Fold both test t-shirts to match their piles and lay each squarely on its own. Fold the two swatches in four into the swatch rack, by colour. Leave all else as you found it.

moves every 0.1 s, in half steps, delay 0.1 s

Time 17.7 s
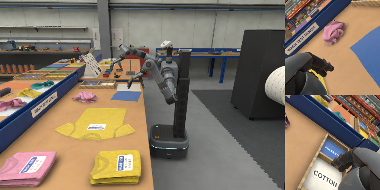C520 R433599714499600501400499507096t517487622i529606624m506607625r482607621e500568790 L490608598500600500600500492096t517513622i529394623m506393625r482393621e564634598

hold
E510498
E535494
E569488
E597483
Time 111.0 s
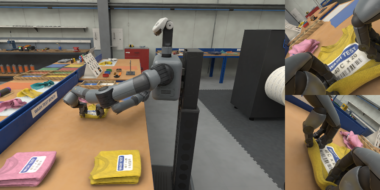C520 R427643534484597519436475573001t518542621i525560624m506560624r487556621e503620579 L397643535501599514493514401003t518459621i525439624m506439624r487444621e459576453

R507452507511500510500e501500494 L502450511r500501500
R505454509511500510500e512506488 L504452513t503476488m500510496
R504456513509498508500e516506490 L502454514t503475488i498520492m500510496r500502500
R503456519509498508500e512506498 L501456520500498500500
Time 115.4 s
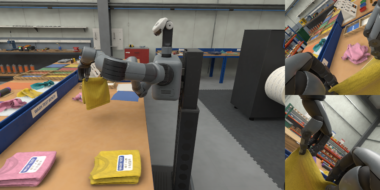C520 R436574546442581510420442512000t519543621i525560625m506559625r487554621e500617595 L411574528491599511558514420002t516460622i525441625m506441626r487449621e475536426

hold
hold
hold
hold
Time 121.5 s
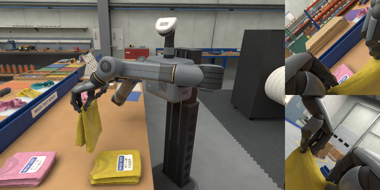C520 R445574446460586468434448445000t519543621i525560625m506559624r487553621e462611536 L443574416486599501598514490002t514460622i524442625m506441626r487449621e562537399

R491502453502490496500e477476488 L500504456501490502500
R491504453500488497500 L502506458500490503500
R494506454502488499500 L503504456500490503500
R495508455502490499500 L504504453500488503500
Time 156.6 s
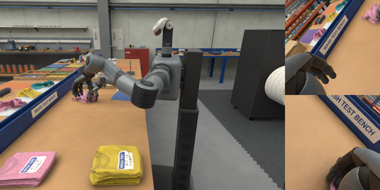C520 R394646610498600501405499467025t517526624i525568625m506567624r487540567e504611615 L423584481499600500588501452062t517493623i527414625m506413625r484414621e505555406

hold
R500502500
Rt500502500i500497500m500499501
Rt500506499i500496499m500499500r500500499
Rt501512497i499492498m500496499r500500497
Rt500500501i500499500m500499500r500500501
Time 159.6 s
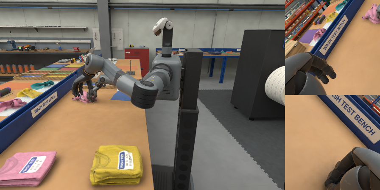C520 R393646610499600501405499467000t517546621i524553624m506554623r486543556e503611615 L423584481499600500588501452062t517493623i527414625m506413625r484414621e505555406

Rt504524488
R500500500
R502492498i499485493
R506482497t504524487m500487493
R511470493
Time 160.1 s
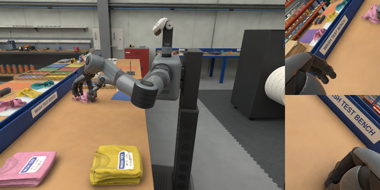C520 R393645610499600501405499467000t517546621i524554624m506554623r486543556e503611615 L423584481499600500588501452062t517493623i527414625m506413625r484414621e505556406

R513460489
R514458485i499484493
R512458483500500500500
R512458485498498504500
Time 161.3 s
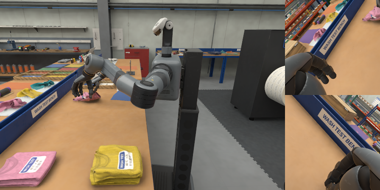C520 R401620600489599497407489465000t518546621i524554624m506552622r486543556e508613616 L423584481499600500588501452062t517493623i527414625m506413625r484414621e505555406

R515464478497498506500
R510470481499498506500
R508478487498498504500
R505488494t503524487
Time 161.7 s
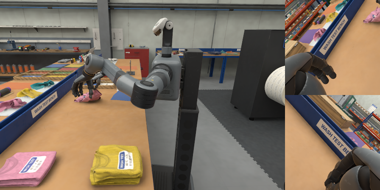C520 R403612596483598495408483464000t518546621i524554624m506551622r486543556e509615615 L423584481499600500588501452062t517493623i527414625m506413625r484414621e505556406

hold
R500500500
hold
Rt503524487
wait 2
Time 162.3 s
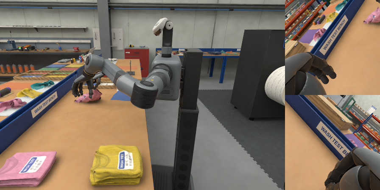C520 R404611595483598494409482463000t519547621i524555625m506551622r486543556e509615615 L423584481499600500588501452062t517493623i527414625m506413625r484414621e505556406

hold
hold
hold
hold
hold
hold
Ri499482492
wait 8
R500486498500498502500
R503472494500498504500
R503456490497498508500
R504446486497496510500
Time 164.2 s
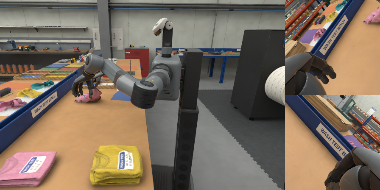C520 R404608595482598494409481463000t519547621i524555625m506551622r486543556e508614615 L423584481499600500588501452062t517493623i527414625m506413625r484414621e505556406

R504440486497496508500
R504438486495496507500
R504438484495496509500
R506436483495496509500
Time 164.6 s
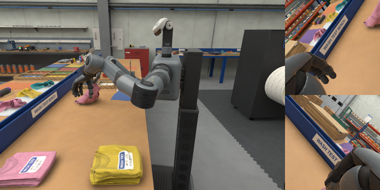C520 R405596592476597490412474461000t519547621i524555625m506551622r486543556e505612616 L423584481499600500588501452062t517493623i527414625m506413625r484414621e505556406

R506438483495496507500
R506440483497496508500
R506442485497496510500
R508442483495496509500
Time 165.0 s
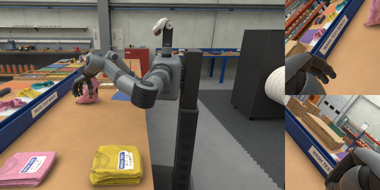C520 R406582588470594487415467459000t519547621i524555625m506551622r486543556e500609615 L423584481499600500588501452062t517493623i527414625m506413625r484414621e505556406

R508442481495494507500e477486489
R508442481495494507500
R508444479495496507500
R507444477495496507500
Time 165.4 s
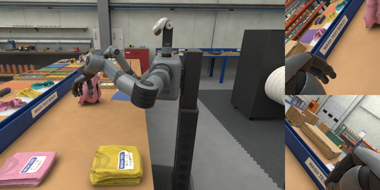C520 R407570584464592482419460457000t519547621i524555625m506551622r486543556e496606614 L423584481499600500588501452062t517493623i527414625m506413625r484414621e505555406

R507442477497494508500
R507444475497494506500
R509446475495496506500
R509448475495494507500
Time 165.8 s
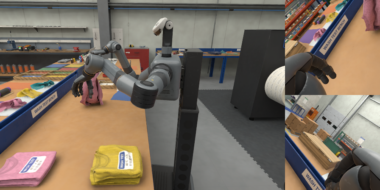C520 R408557579460589479423455455000t519547621i524555625m506551622r486543556e490601613 L423584481499600500588501452062t517493623i527414625m506413625r484414621e505555406

R511446475495494507500
R511446473495496507500
R511446473495496507500
R509444473495494507500
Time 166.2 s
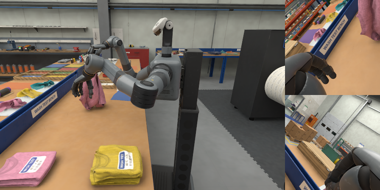C520 R410546573457586474427449455000t519548621i524555625m506551622r486543556e485596611 L423584481499600500588501452062t517493623i527414625m506413625r484414621e505555406

R509444475495494507500
R509444475495494507500
R509446477495496507500e476472483
R510448479495496507500
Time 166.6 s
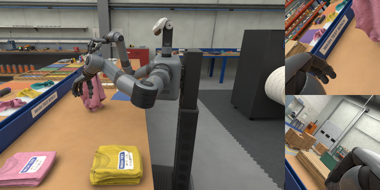C520 R412533567453583469432444453000t519548621i524555625m506551622r486543556e480590609 L423584481499600500588501452062t517493623i527414625m506413625r484414621e505555406

R511446477495494507500
R511446477495492507500
R511444477493492507500
R510442479493494507500
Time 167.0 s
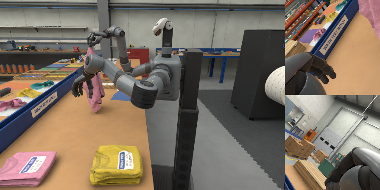C520 R414522562450579464437439452000t519548621i524555625m506551622r486543556e476583606 L423584481499600500588501452062t517493623i527414625m506413625r484414621e505556406

R509444477495494507500
R507446477495494509500
R507444477493494509500
R507444477493494507500
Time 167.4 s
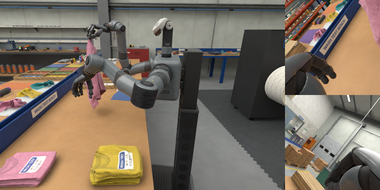C520 R416509557448575459443433452000t519548621i524555625m506551622r486543556e472576604 L423584481499600500588501452062t517493623i527414625m506413625r484414621e505556406

R506456481495494506500
R506470487495496506500
R503484494
hold
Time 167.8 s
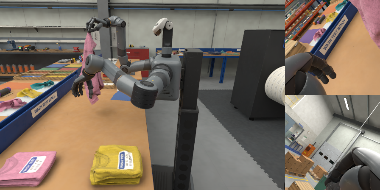C520 R417500552446571454448429453000t519548621i524555625m506551622r486543556e470570602 L423584481499600500588501452062t517493623i527414625m506413625r484414621e505556406

hold
hold
hold
hold
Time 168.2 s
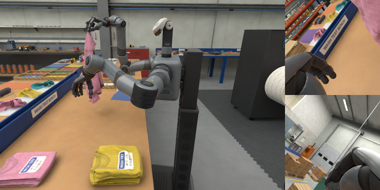C520 R417499552446570453448429453000t519548621i524555625m506551622r486543556e470570601 L423584481499600500588501452062t517493623i527414625m506413625r484414621e505556406

hold
hold
hold
hold
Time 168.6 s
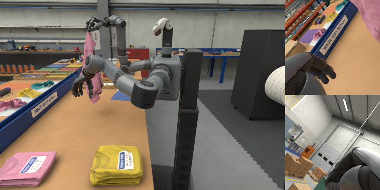C520 R417499552446570453448429453000t519548621i524555625m506551622r486543556e470570601 L423584481499600500588501452062t517493623i527414625m506413625r484414621e505556406

hold
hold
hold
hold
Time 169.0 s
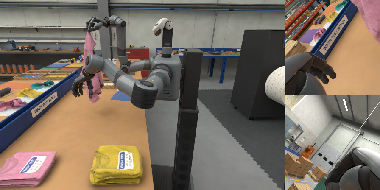C520 R417499552446570453448429453000t519548621i524555625m506551622r486543556e470570601 L423584481499600500588501452062t517493623i527414625m506413625r484414621e505556406

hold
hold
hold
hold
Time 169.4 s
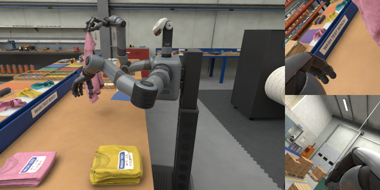C520 R417499552446570453448429453000t519548621i524555625m506551622r486543556e470570601 L423584481499600500588501452062t517493623i527414625m506413625r484414621e505556406

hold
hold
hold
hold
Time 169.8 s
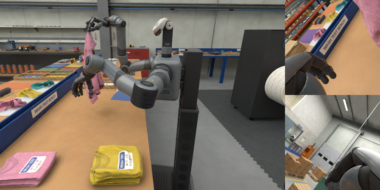C520 R417499552446570453448429453000t519548621i524555625m506551622r486543556e470570601 L423584481499600500588501452062t517493623i527414625m506413625r484414621e505556406

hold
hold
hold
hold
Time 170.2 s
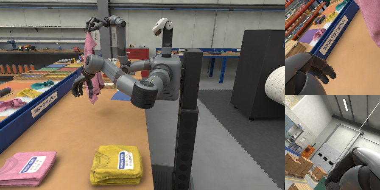C520 R417499552446570453448429453000t519548621i524555625m506551622r486543556e470570601 L423584481499600500588501452062t517493623i527414625m506413625r484414621e505556406

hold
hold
E492490
E474466
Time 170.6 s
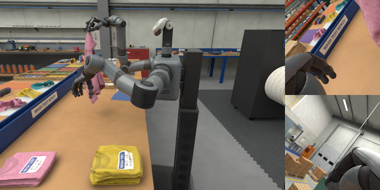C520 R417499552446570453448429453000t519548621i524555625m506551622r486543556e470570601 L423584481499600500588501452062t517493623i527414625m506413625r484414621e505556406

E454439
E444425
E450433
hold
